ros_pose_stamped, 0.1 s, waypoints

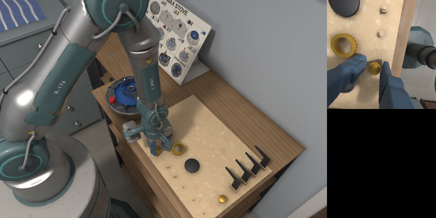R 371 -92 45, 0 0 -100, -95 31 0, 32. Camera 70 -460 893, 43 45 -78, 72 -69 -1
pose: {position: {x: 0.3714, y: -0.0917, z: 0.0445}, orientation: {x: 0.588, y: -0.809, z: 0.000, w: 0.001}}
gripper: {position: 0.0322}

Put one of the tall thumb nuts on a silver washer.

pose: {position: {x: 0.3723, y: -0.0908, z: 0.0364}, orientation: {x: 0.588, y: -0.809, z: 0.001, w: 0.001}}
